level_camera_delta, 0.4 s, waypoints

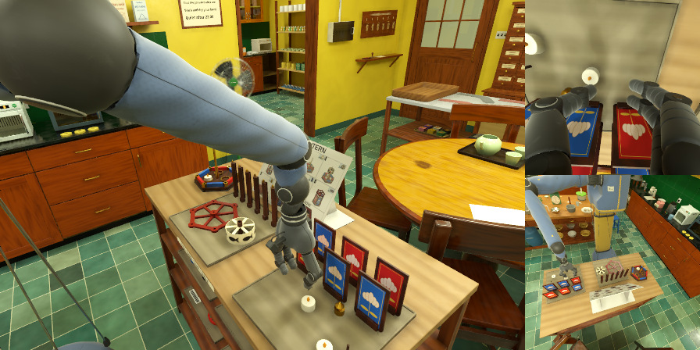R 64 597 599, 5 100 3, -59 1 81, 53, tips 0 -38 176, 15 37 178, -15 37 178. Base. Camera 679, -2 45 89, 100 5 0

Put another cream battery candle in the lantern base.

R524506454499499499501t500500500i500500500m500500500 B500500500
